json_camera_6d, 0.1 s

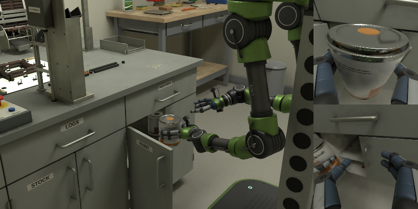R 198 17 1804, -89 21 41, 32 -35 88, 71, tips 0 -45 145, 12 44 147, -12 44 147. L 57 119 1682, -78 -6 63, 61 -30 73, 96, tips 0 57 146, 12 -55 147, -12 -56 147. Camera 1310, 0 -93 -38
{"right": {"position": [0.198, 0.017, 1.804], "rotation": [-0.327, -0.912, -0.247, 0.323, -0.353, 0.878], "gripper": 0.071, "thumb": [0.000, -0.045, 0.145], "index": [0.012, 0.044, 0.147], "middle": [-0.012, 0.044, 0.147]}, "left": {"position": [0.057, 0.119, 1.682], "rotation": [-0.144, -0.951, -0.273, 0.614, -0.302, 0.729], "gripper": 0.096, "thumb": [0.000, 0.057, 0.146], "index": [0.012, -0.055, 0.147], "middle": [-0.012, -0.056, 0.147]}}

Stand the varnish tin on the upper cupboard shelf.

{"right": {"position": [0.198, 0.042, 1.813], "rotation": [-0.328, -0.912, -0.247, 0.322, -0.354, 0.878], "gripper": 0.071, "thumb": [0.000, -0.045, 0.145], "index": [0.012, 0.043, 0.147], "middle": [-0.012, 0.044, 0.147]}, "left": {"position": [0.058, 0.143, 1.692], "rotation": [-0.145, -0.951, -0.272, 0.614, -0.302, 0.729], "gripper": 0.081, "thumb": [0.000, 0.021, 0.143], "index": [0.012, -0.023, 0.146], "middle": [-0.012, -0.023, 0.145]}}
